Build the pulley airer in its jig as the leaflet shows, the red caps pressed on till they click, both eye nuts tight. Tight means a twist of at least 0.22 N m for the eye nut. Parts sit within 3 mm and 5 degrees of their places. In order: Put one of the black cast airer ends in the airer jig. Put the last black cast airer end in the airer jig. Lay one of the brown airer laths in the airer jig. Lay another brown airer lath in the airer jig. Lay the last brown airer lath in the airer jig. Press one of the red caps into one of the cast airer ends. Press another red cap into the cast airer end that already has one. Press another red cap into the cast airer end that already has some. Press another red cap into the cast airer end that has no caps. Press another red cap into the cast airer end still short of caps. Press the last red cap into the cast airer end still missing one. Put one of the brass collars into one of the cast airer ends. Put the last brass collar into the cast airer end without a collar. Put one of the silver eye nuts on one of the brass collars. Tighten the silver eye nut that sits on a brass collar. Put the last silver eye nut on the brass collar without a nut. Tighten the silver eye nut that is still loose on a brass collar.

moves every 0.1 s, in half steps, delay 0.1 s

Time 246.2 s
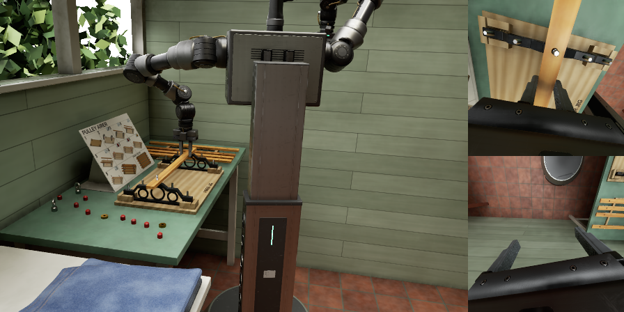C517 R612524729500600500400500493110e650442678 L448640689500600501598500480032e396537677

hold
hold
L502502500506500499500
L502504500509500498515
hold
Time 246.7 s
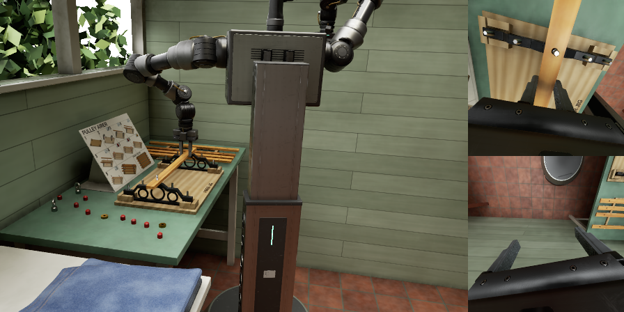C517 R612524729500600500400500493110e650442678 L448640689500600502598500480032e396537677

L500504500
hold
hold
hold
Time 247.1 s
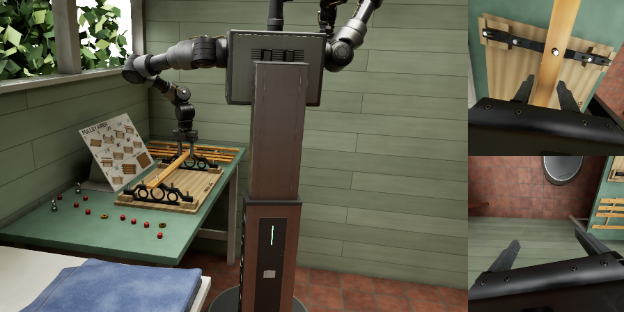C517 R612524729500600500400500493110e650442678 L448640689501600505598500480047e395538675

hold
hold
L500480500
L498462501500498500500
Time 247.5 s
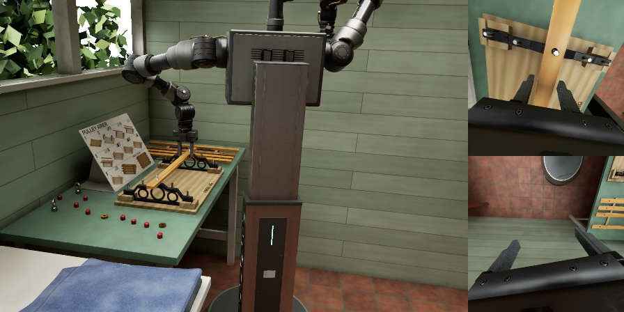C517 R612524729500600500400500493110e650442678 L448640689501600505598500480047e395538675

L492448508498486501500
L487446513496474501503
L482446516493466503500
L480450516491470502500
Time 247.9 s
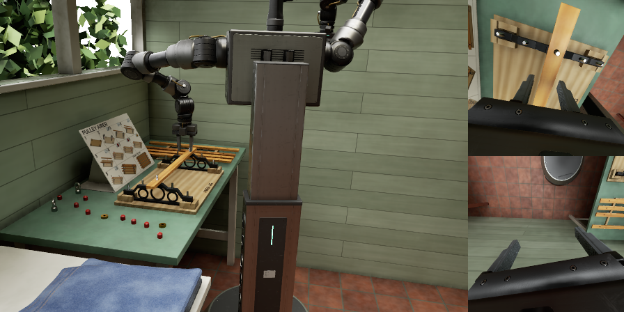C517 R612524729500600500400500493110e650442678 L447632690501600504599500488047e394533675

L485470511494480501495
L493486504
hold
L500500500
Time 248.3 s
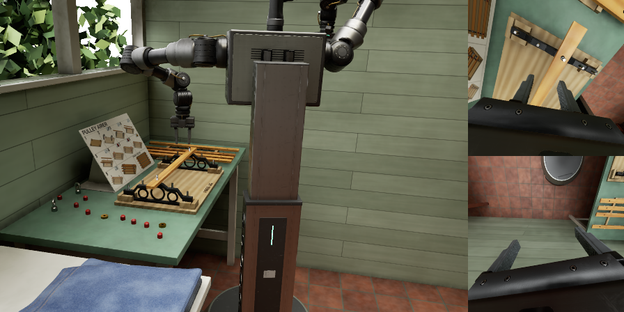C517 R612524729500600500400500493110e650442678 L444625692500600500600500503045e393528675

hold
hold
hold
B503500499
B513500496
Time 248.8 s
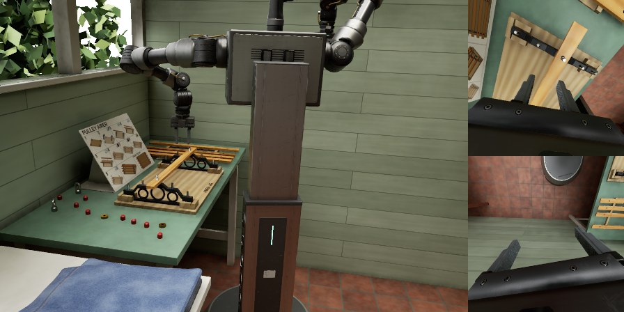C517 R612524729500600500400500493110e650442678 L444625692500600500600500503045e393528675

B527500492
B542500487
B552499484
B560499481
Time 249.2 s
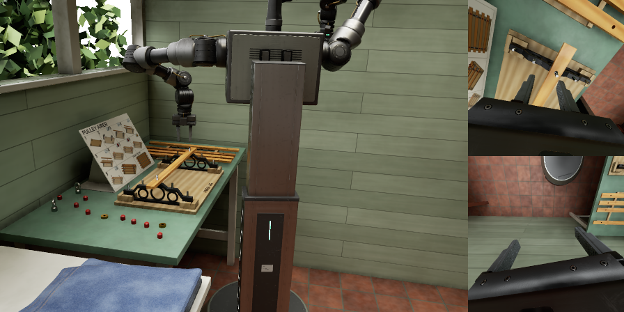C517 R614524738500600501400500495110e651442685 L445625706500600501600500500045e393528688

B564499480
B562499482
B558499482
B548499486
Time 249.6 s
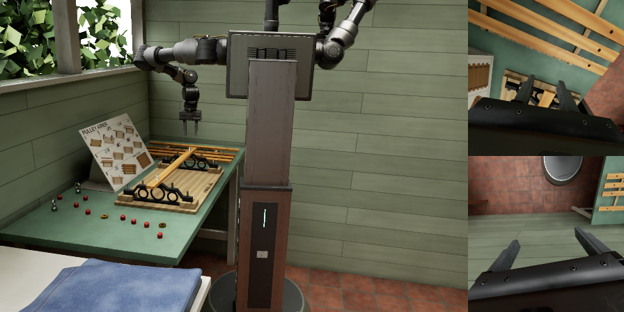C517 R620525762500600500400500501110e653442705 L449626739500600500600500495045e396528722

B538499489
B524500493
B511500498
hold
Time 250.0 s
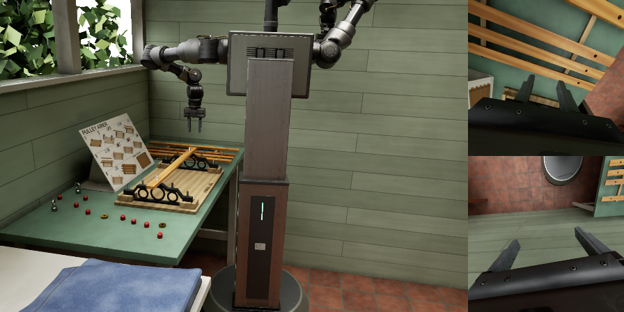C517 R623525775500600499400500503110e655442717 L452626756500600499600500492045e399528743

hold
hold
hold
hold
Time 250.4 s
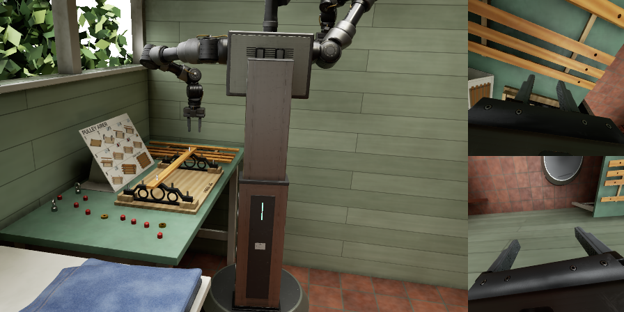C517 R623524772500600500400500503110e655442718 L452625754500600500600500492045e399528743

L483512529500482500500
L461524550500462500500
L436538579500440500500
L419548598500426500500
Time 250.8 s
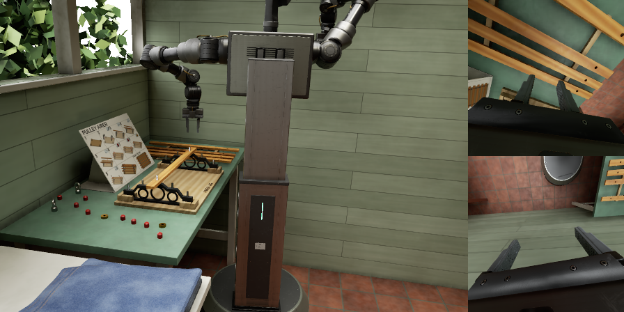C517 R623524773500600500400500503110e655442718 L448628761500600500600500507045e398528742

L409550616500416500500
L412546621500414500500
L414546621500414500500
L414548619502414500500e543532545
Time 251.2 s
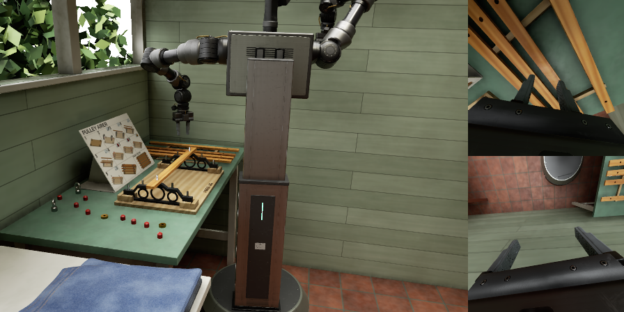C517 R623524773500600500400500503110e655442718 L431638782501600499582500558045e400532743

L417546608502420500500e553536552
L421544598502426500500e566540559
L430540588501432502500e578546560
L443538577501442502500
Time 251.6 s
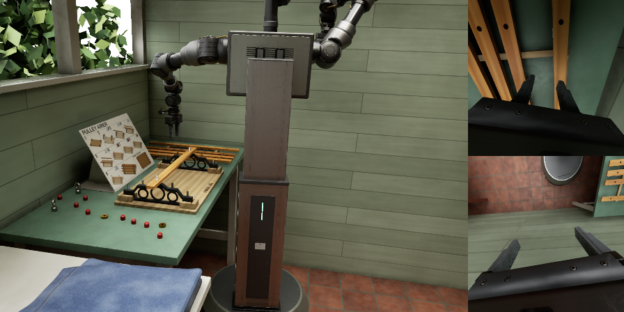C517 R623524773500600500400500503110e655442718 L415646803502600499542500591045e410538753

L463530553501460502500
L484522525501480502500
L497514505
L502508499
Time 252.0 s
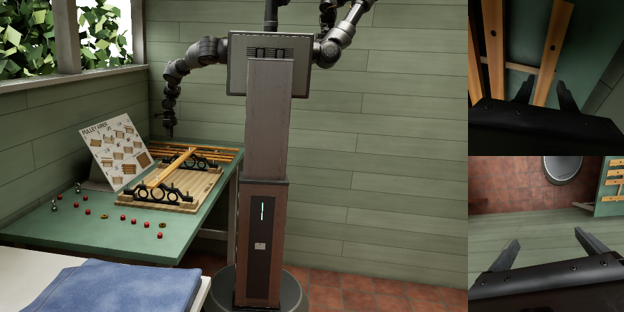C517 R623524774500600500400500503110e655442718 L409652811501600500519500598045e424547762

L500506498
hold
L501504502
hold
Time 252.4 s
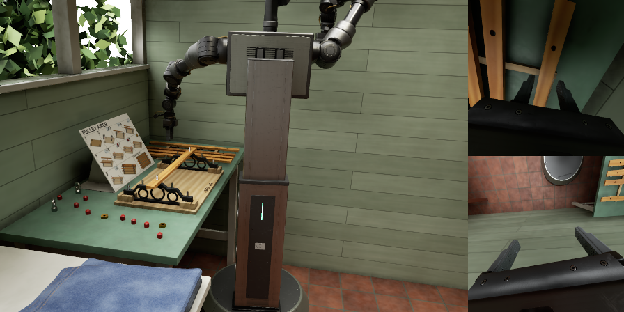C517 R623524773500600500400500503110e655442718 L409653811500600500519500598045e425549762

hold
hold
hold
hold
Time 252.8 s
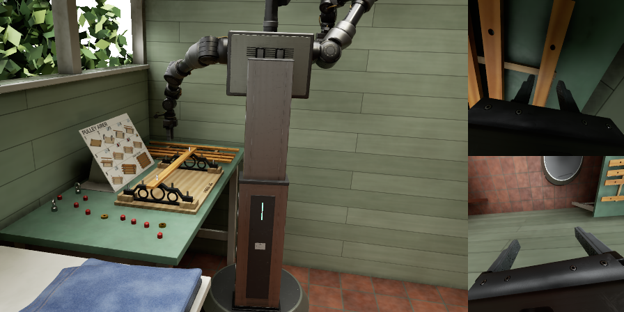C517 R623524773500600500400500503110e655442718 L409653811500600500519500598045e426549762

hold
L498516500
L495534497
L495544497500500502500
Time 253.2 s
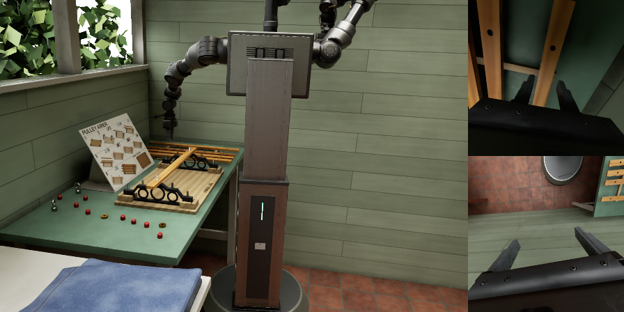C517 R623524773500600500400500503110e655442718 L409655811500600500519500598045e426550762

L494540499
L498524501
hold
L500500502
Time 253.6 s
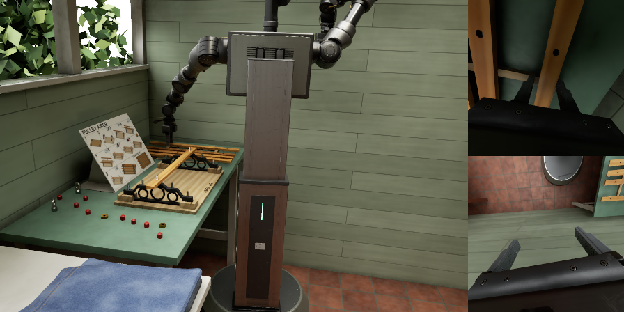C517 R623524773500600500400500503110e655442718 L408661811500600500519500598045e436559763

L499500498500500500460
L499500498500500500460
L500500500500500500460
L502500500500500500460
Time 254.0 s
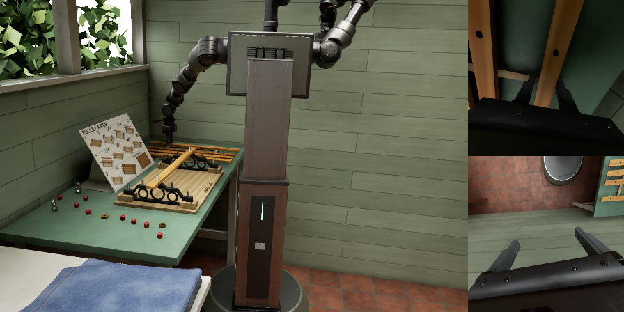C517 R623524773500600500400500503110e655442718 L408661811500600500519500598036e437559763

L502500500500500500468
hold
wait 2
L500484498500502500500
L505468495500506500500
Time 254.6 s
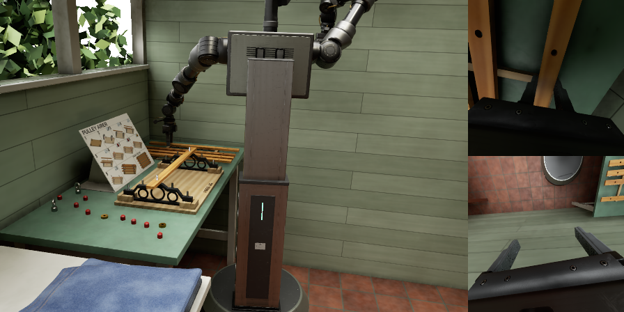C517 R623524773500600500400500503110e655442718 L408661811500600500519500598032e437559763

L517450488500518498500
L534440477499530498500e399442459
L547434466499542498500e405444449
L562432455500552498500e416446453
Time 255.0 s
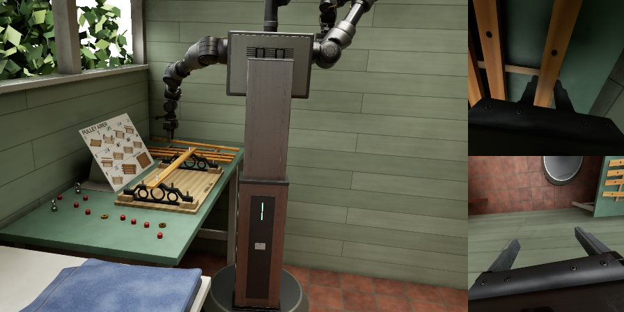C517 R623524773500600500400500503110e655442718 L411654809499600500529500596032e422549759

L575438444499556498500
L589442439499558498500
L592450433497558497500
L593454430497558497500
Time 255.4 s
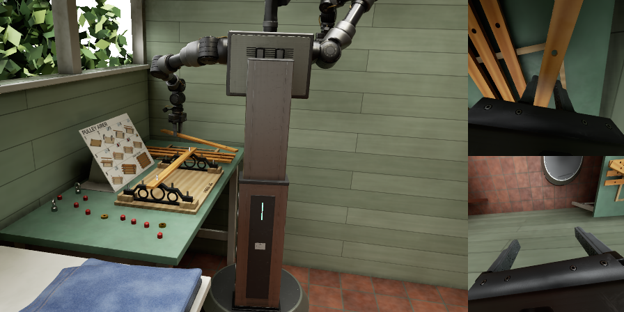C517 R623524773500600500400500503110e655442718 L424642800498600501561500579032e408540751

L593458428497558497500
L597462422496560499500e497480503
L599468419496558499500e507482514
L606472418496558499500e519490525
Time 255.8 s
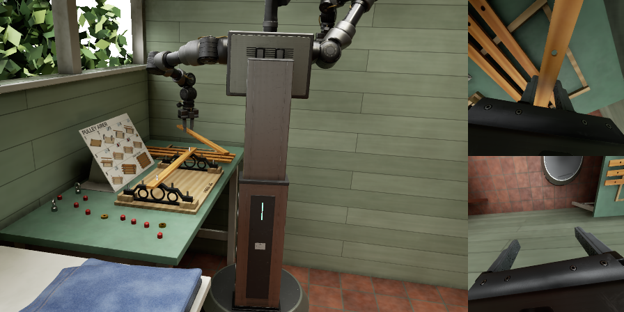C517 R623524773500600500400500503110e655442718 L441633787499600502587500550032e404535748

L608474417496558499500e529498534
L610476417496560499500e543502545
L608476417496558499500e558494559
L606478418496556499500e583482575
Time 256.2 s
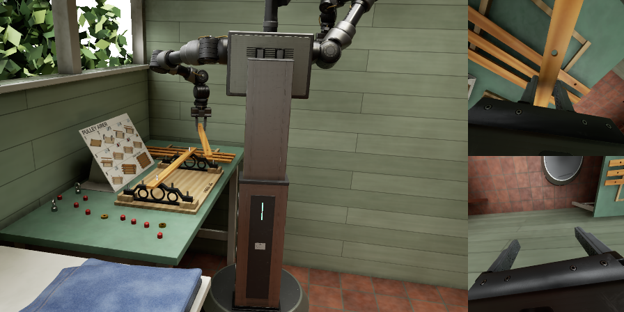C517 R623524773500600500400500503110e655442718 L462628772500600502599500512032e409534754

L593482428496550499500e593472577
L571486443498538501500e581480565
L544492463498524501500e554492540
L519496480e523498518
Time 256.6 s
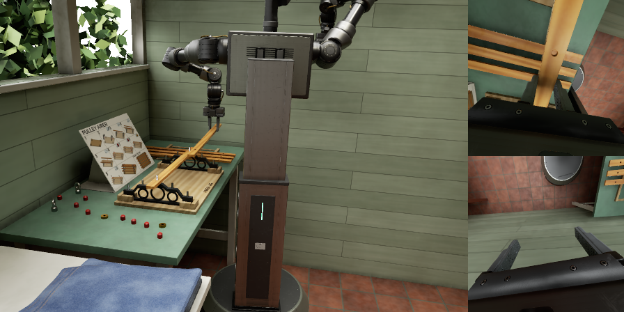C517 R623524773500600500400500503110e655442718 L479624758500600502598500479032e425530767

Le505496505
hold
L498500500498500500500
hold
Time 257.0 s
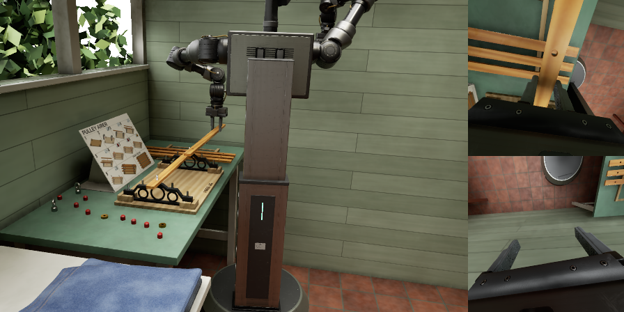C517 R623524773500600500400500503110e655442718 L481624756500600501597500475032e428530769

hold
B499500501
B491500509
B477500523
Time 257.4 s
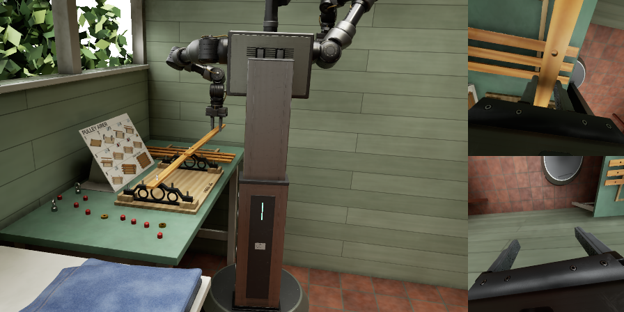C517 R623524773500600500400500503110e655442718 L482624756500600501597500475032e428530769

R496496493 B462499538
B450498551
B443497557
R496496489 L496496489 B439497560
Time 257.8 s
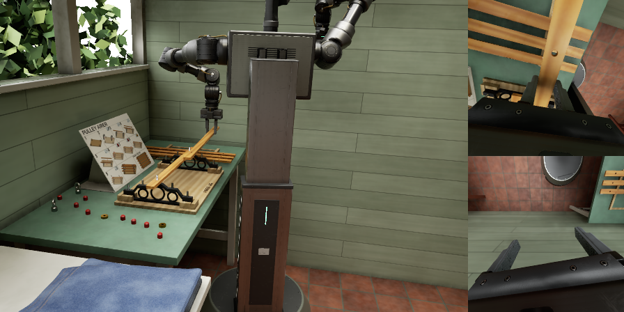C517 R613525768500600499400500494110e650442715 L474624737500600500599500484032e419530744

L501498496 B441497558
L503500503 B448497551
R506504510 B459498540
B473499525
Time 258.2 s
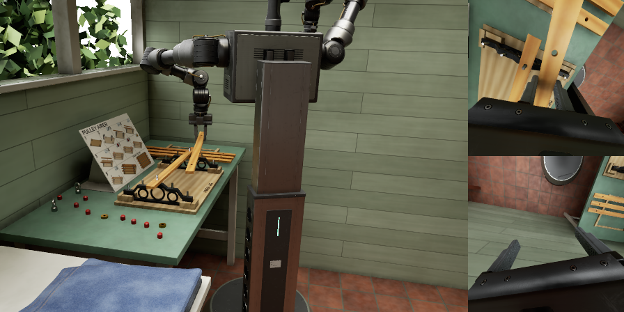C517 R596524752500600500403500477110e642442709 L464623699500600501600500501032e409530698

B487500510
R502504511 L502502509
R502504511
hold
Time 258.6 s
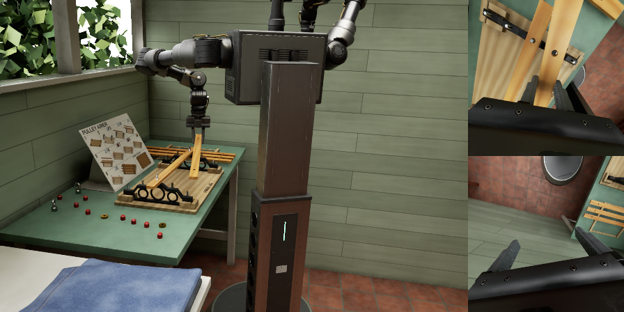C517 R592524748500600500404500473110e640442706 L463623688500600501600500505032e408530685

L500498498
hold
hold
hold
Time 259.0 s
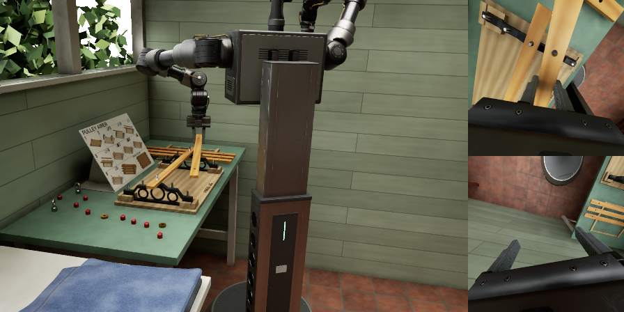C517 R593524749500600500404500473110e640442706 L463624690500600501600500505032e408530686

hold
hold
hold
hold
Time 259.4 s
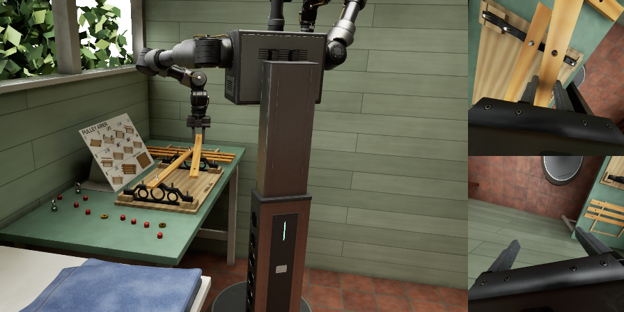C517 R593524749500600500404500473110e640442706 L463624690500600501600500505032e408530686

L500516490500514500500
L502534484498528500500
L504554482498536500500
L505558487498534500500
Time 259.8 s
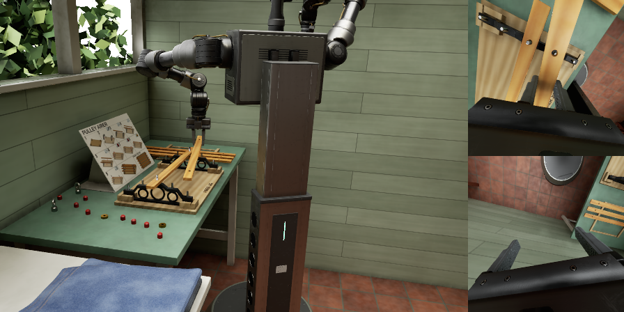C517 R593524749500600500404500473110e640442706 L463627688500600501600500497032e408533685

L504548493500522500500
L501528496500510500500
L499512498
hold
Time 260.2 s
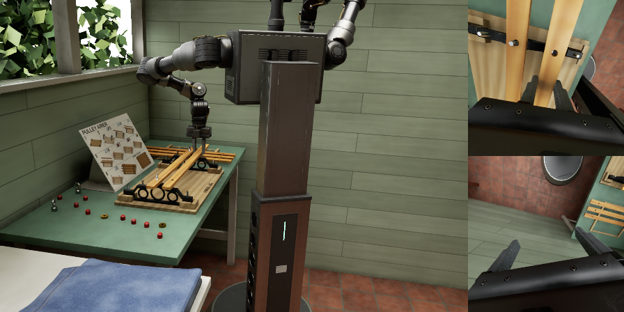C517 R593524749500600500404500473110e640442706 L464636686500600500598500480032e409541683

L500502500
L500502500
hold
hold
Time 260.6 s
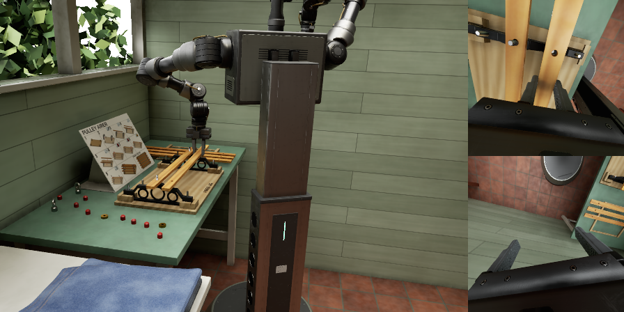C517 R593524749500600500404500473110e640442706 L464637686500600500598500480032e408541683

hold
L498502500
L496506499
L496510499
L496512499
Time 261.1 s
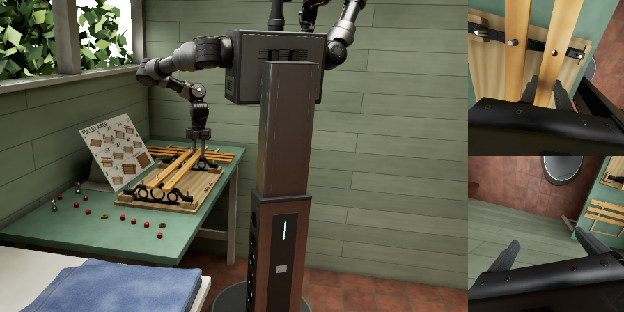C517 R593524749500600500404500473110e640442706 L464637686500600501598500481032e408542683

L498512500
L500510498498500501500
L502506499
L500504500
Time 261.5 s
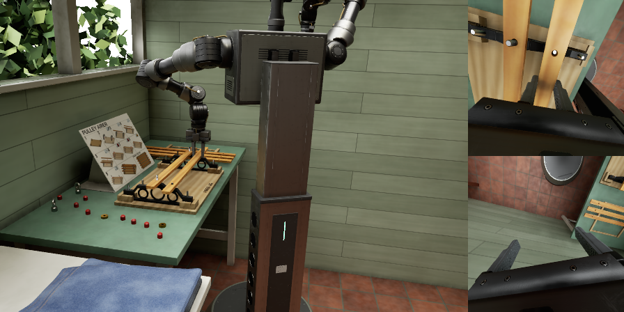C517 R593524749500600500404500473110e640442706 L463640686500600500598500481032e408543682

L500504500
hold
L498504500500504500500
L498504500
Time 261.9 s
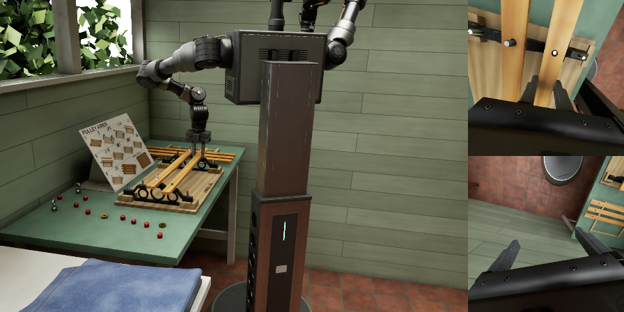C517 R593524749500600500404500473110e640442706 L463640686500600500598500481032e409544682

L500506500500502500500
L500508498
L500512498
L498512500
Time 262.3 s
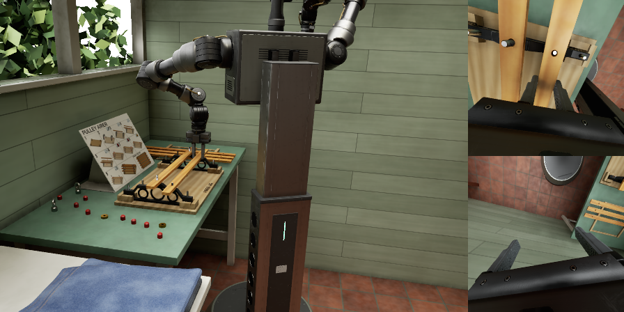C517 R593524749500600500404500473110e640442706 L463642686500600499598500480032e409545682

L498514500500500500500
L500512500
L500510498
L500500500500500500500
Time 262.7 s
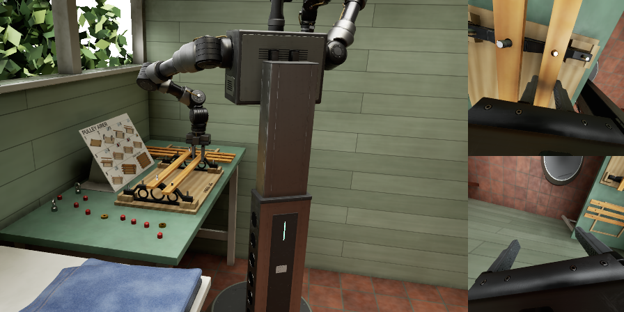C517 R593524749500600500404500473110e640442706 L463644686500600499598500480032e409546681

hold
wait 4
L500500500500500500515
L500500500502500500500
hold
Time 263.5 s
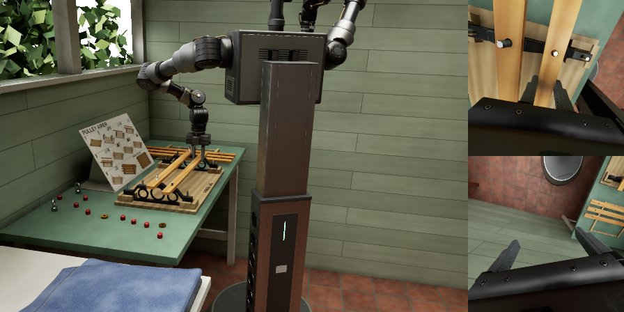C517 R593524749500600500404500473110e640442706 L463644686500600499598500480032e409546681

hold
hold
hold
L500482498
L500464500500498498500
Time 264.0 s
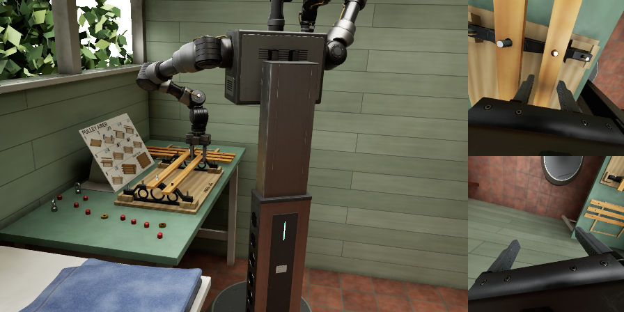C517 R593524749500600500404500473110e640442706 L463644686500600500598500480047e409546681

L494452507500494498500
L487452513500488500500
L473446528500476500500
L462440540500468500503
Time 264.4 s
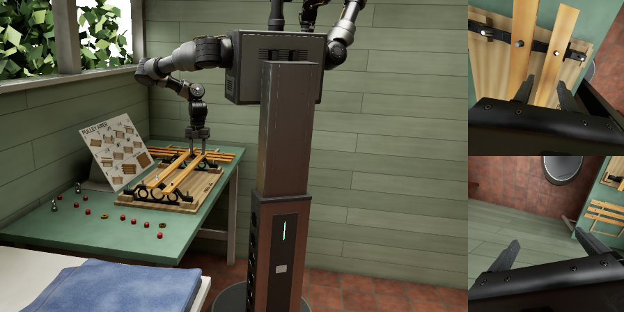C517 R593524749500600500404500473110e640442706 L462635688500600500599500485047e407541681

L459448542500466500500
L467462533500472500500
L481482518500484500495
L492492508
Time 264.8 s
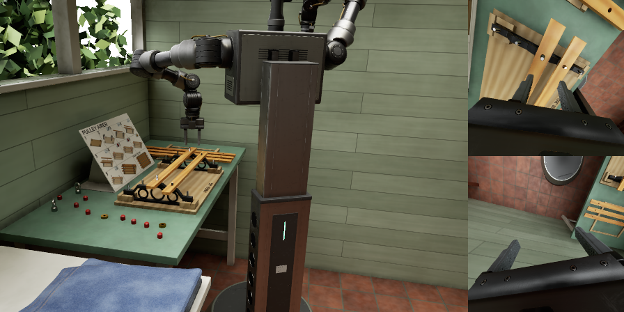C517 R593524749500600500404500473110e640442706 L455626695500600500600500506050e403532679

hold
L500500500500500500505
hold
L500500500
hold
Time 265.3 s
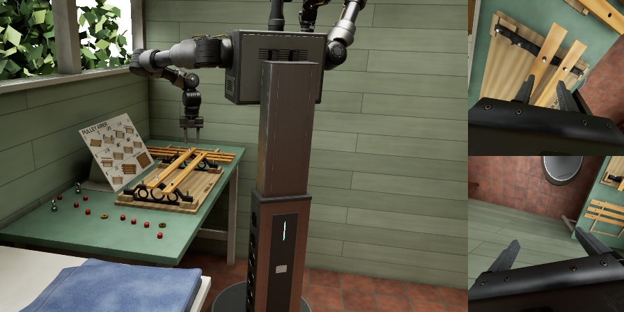C517 R593524749500600500404500473110e640442706 L455626695500600500600500507045e402531678

hold
B504500500
B516500500
B532500500
B546500498
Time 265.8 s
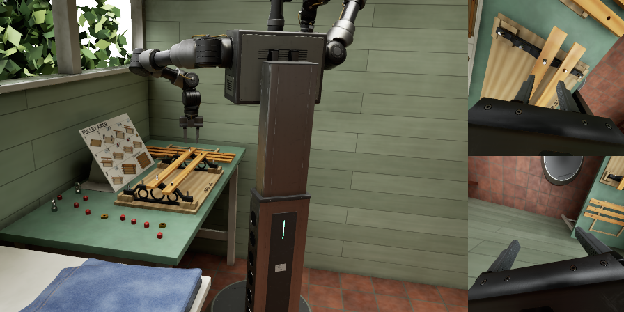C517 R592523751500600501404500473110e639442708 L454625698500600501600500507045e401531680

B552500498
B553500498
B545500499
B529500499
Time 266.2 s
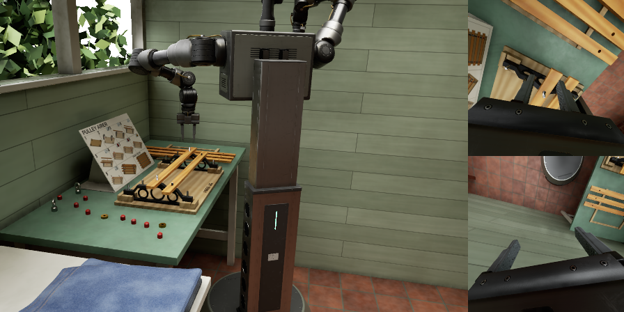C517 R585525775500600499404500473110e634442728 L447626721501600500600499507045e396531700

B513500500
hold
hold
hold
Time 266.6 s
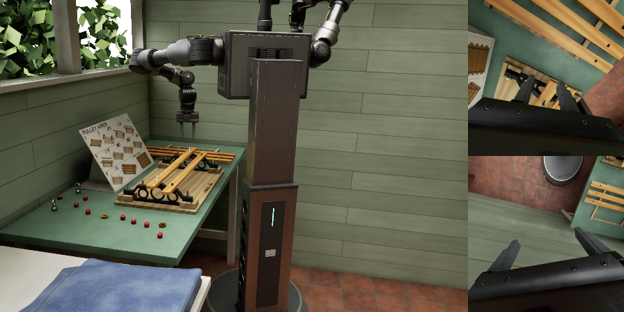C517 R585524778500600500404500473110e632442735 L446626725500600500600499506045e394531708

hold
hold
hold
hold
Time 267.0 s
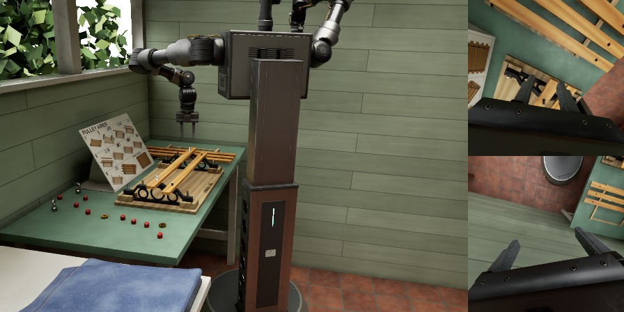C517 R584525779500600500404500473110e632442735 L446626725501600500600499507045e394531707

hold
hold
hold
L496504507500498500500
